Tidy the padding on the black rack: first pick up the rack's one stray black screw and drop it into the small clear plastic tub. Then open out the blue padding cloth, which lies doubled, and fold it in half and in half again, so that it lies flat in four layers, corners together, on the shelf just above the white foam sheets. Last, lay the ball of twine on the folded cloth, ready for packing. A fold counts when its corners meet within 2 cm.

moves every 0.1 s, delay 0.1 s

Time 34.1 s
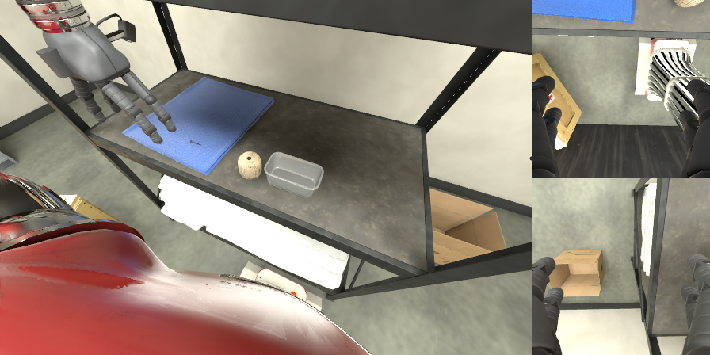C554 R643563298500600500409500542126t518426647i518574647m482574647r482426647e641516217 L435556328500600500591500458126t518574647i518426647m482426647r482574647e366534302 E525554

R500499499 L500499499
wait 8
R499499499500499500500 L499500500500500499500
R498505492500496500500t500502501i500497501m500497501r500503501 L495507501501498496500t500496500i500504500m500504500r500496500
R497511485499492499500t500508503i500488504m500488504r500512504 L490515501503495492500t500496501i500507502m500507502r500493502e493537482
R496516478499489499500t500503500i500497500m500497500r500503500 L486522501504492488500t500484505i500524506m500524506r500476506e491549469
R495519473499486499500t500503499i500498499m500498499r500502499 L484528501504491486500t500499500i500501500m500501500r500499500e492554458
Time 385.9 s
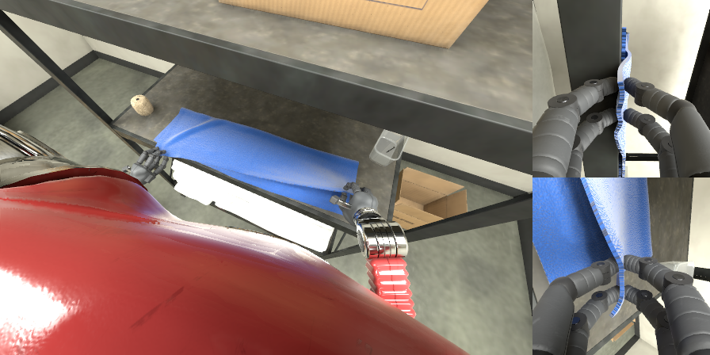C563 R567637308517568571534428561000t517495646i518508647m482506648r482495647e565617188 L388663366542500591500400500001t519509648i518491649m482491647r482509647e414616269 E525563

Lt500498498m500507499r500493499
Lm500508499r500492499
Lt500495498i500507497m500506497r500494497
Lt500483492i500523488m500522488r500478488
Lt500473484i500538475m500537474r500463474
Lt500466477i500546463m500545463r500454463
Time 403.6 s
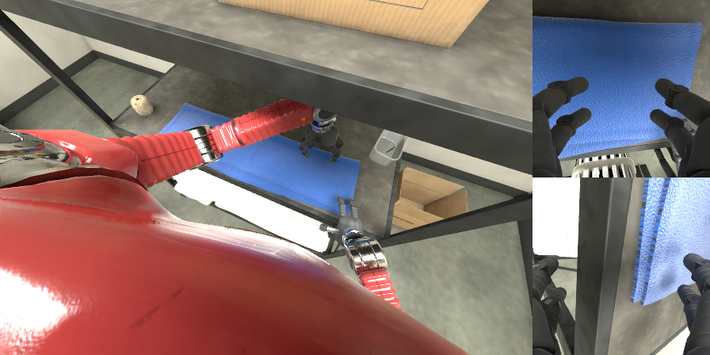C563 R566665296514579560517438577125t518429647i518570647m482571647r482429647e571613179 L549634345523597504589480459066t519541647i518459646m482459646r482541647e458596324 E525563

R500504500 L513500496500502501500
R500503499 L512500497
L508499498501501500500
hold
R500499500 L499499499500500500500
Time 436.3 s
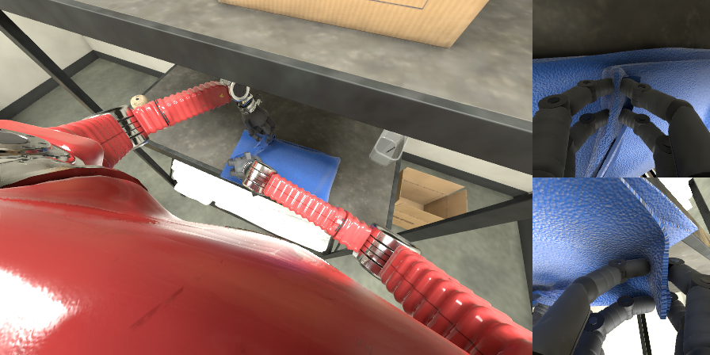C563 R477649344471573562406489469000t519519634i518531647m482532647r482525628e561607262 L499647374543590491584457466001t518505646i518488645m482485645r482504646e410584327 E525563

R487507500 L490504504498500498500
R488506500 L491504504498500498500
R491503499500499500500 L494503503
hold
hold
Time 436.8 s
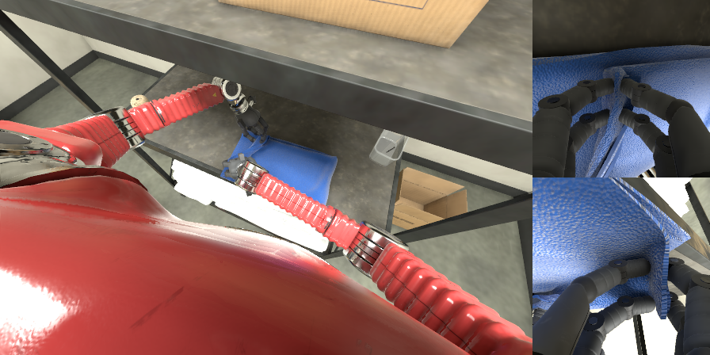C563 R473652345471573562406490467000t519519634i518531647m482532647r482525628e558606263 L495650375545588488582453468001t518505646i518488645m482485645r482504646e409584326 E525563

R498498497499499500500
hold
hold
R498499498
L500499499500500500500
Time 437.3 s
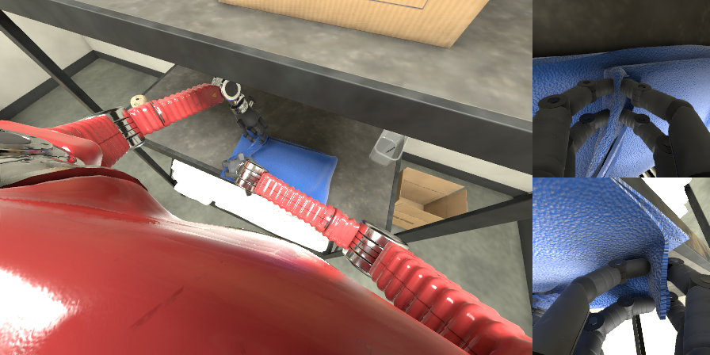C563 R472652345471574561406490467000t519518634i518531647m482532647r482525628e558606263 L495650375545588488582453468001t518505646i518488645m482485645r482504646e409584326 E525563

hold
hold
L501498500
L500499499
hold
hold
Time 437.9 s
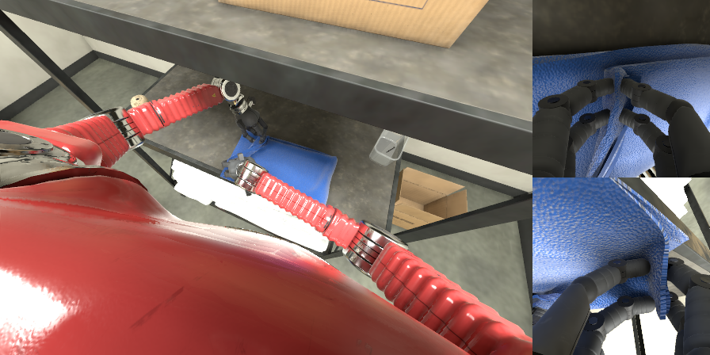C563 R472652345470574561406490467000t519519634i518531647m482532647r482525628e558606263 L494650375545588487582453467001t518505646i518488645m482485645r482504646e409584326 E525563

L501498500
hold
Lt500473482i500537477m500537479r500464472
Lt500485491i500525489m500526490r500479486
Lt500502499i500506500m500509500r500501498
Lt500508501i500499502m500502502r500509501
Lt501508500r500508500
Lt501506500i500497501r500507500
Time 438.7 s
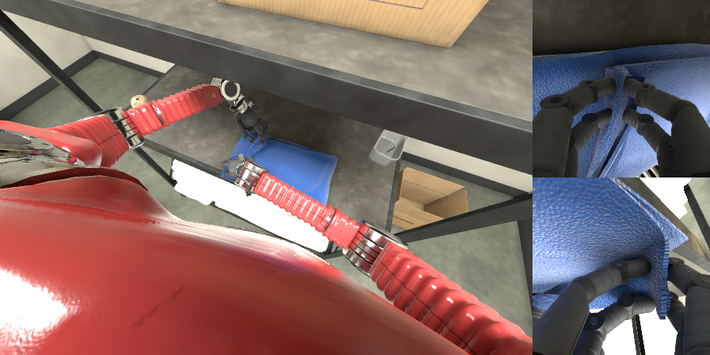C563 R472652345470574561406490467000t519519634i518531647m482532647r482525628e558606263 L494650375545588488582453468008t518512647i518488646m482486647r482510647e409584326 E525563

hold
Lt500499500i500499500r500501500
Lt500501500i500497500m500498500r500502500
Li500498500r500501500
Lt500503500i500496500m500496500r500503500
Lt500503500m500496500r500503500
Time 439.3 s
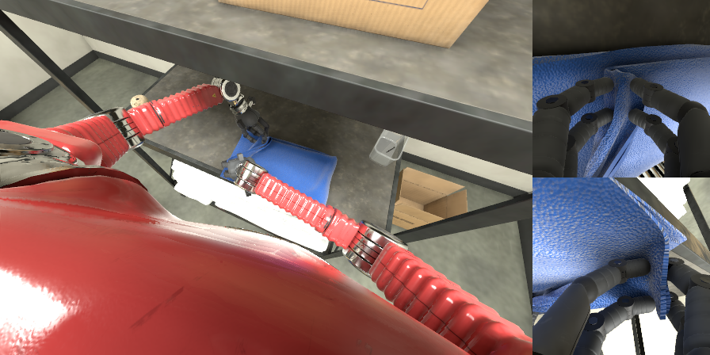C563 R472652344470574561406490467000t519519634i518531647m482532647r482525628e558606263 L494650375545588488582453468017t519517647i518484647m482484647r482516647e409584326 E525563

Li500497500
hold
Lt500502500i500498500m500498500r500502500
Lt500503500i500497500m500497500r500503500
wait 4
L500498500t500503500i500497500m500498500r500503500
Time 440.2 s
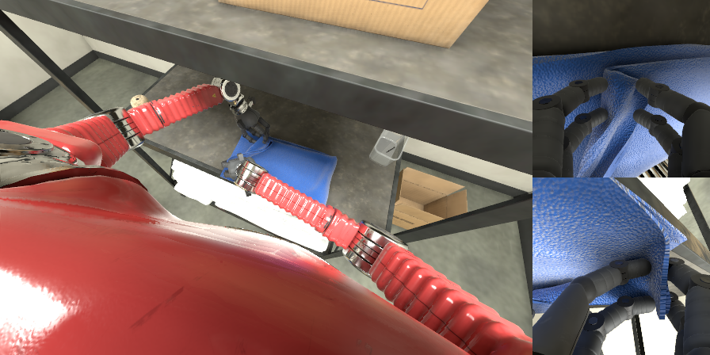C563 R472652344470574561406490467000t519519634i518531647m482532647r482525628e558606263 L494650375545588488582453468027t519522647i518479647m482478647r482522647e409584326 E525563

L501496501
L500493502
L497492503t500504500i500496500m500496500r500504500
L494491503t500502500i500498500m500497500r500502500
L493490502t500505500i500495500m500494500r500505500
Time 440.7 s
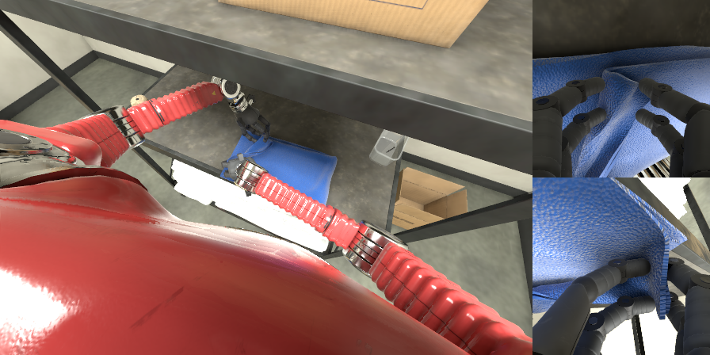C563 R472652344470574561406490467000t519519634i518531647m482532647r482525628e558606263 L494648376545588488582453468035t519526647i518475647m482475647r482525647e408583327 E525563

L493490502t500501500i500498500m500498500r500502500
L492489503t500504500i500495500m500496500r500505500
L492489503t500501500i500498500m500499500r500502500
L492489503t500504500i500495500m500495500r500505500
L493490503t500501500i500499500m500498500r500501500
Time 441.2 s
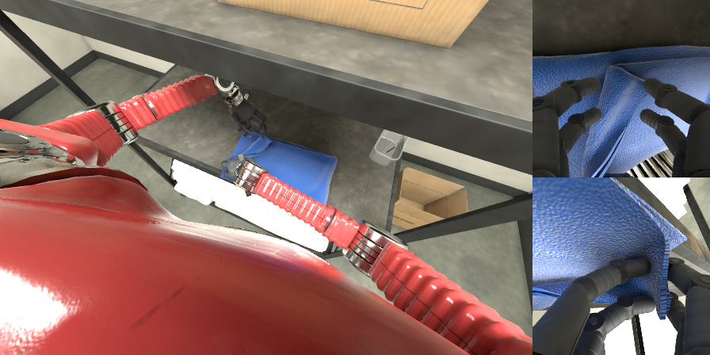C563 R472652344470574561406490467000t519519634i518531647m482532647r482525628e558606263 L490643378545588488582453468044t519530647i518470647m482470647r482530647e405581327 E525563

L494491503t500504500i500496500m500495500r500504500
L495493501t500502500i500499500m500499500r500501500
L496495501t500505500i500495500m500496500r500505500
L498496500t500507500i500493500m500493500r500507500
L499497500t500507500i500492500m500492500r500508500
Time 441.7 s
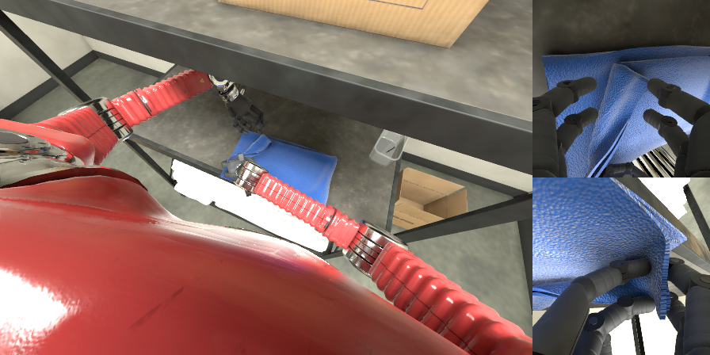C563 R472652344470574561406490467000t519519634i518531647m482532647r482525628e558606263 L487640379545588488582453468053t519535647i518466647m482466647r482534647e404579327 E525563

hold
hold
hold
L503499497502501503500
L506499495503502506500m500500499
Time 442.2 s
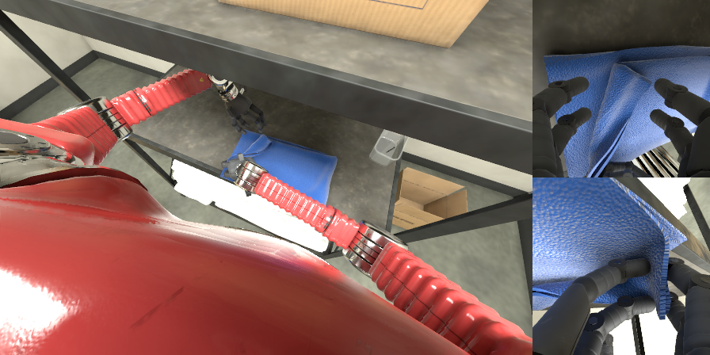C563 R472652344470574561406490467000t519519634i518531647m482532647r482525628e558606263 L487639379545589488583454467065t519540647i518459647m482459647r482541647e404579328 E525563

L508498494504503507500
L507498494504503507500
L507498494504503508500
L507498494504503508500i500500499m500501500r500499500
L508498494504503508500t500499500i500501500
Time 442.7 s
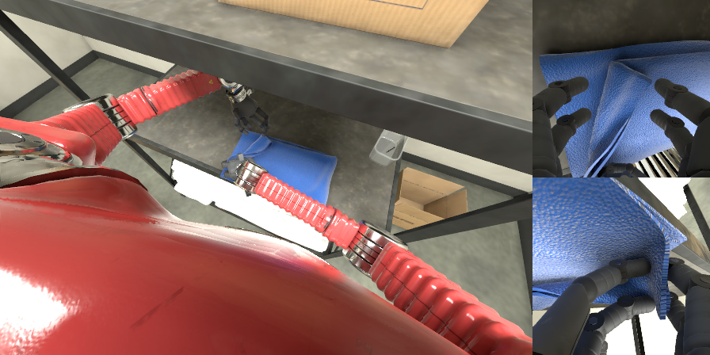C563 R472652344470574561406490467000t519519634i518531647m482532647r482525628e558606263 L491639376532595492586468460065t519541647i518459647m482459646r482541647e408578330 E525563

L507499494504503508500
L507498494504503507500i500501500
L507498494504503507500
L508498494504503508500
L508498495504503508500
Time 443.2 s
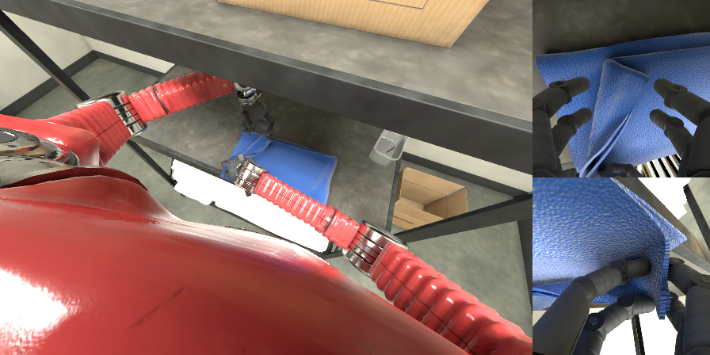C563 R472652344470574561406490467000t519519634i518531647m482532647r482525628e558606263 L494639374518598498587483453063t519540647i518460647m482460647r482540647e414578333 E525563

L507499494504504508500m500501500r500499500
L507498494504503507500
L507498494504503507500
L507498494504503508500i500501500
L508499494504503508500t500499500r500499500
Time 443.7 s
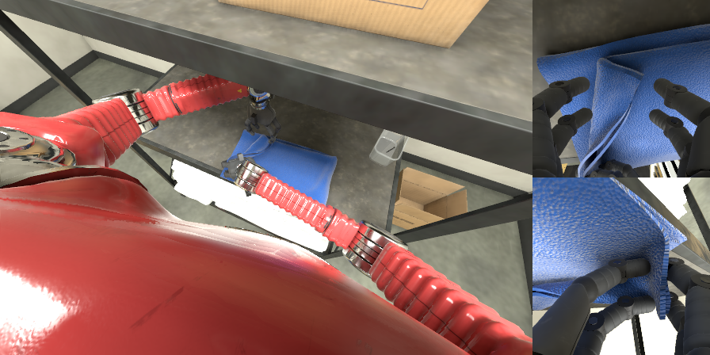C563 R472652344470574561406490467000t519519634i518531647m482532647r482525628e558606263 L498639371504600505585499448063t519540647i518461647m482461647r482540647e421579336 E525563

L507500494504503508500
L506501495504503507500
L504503496503503506500
L503507497503503506500t500499500m500501500r500499500
L502509498503503505500
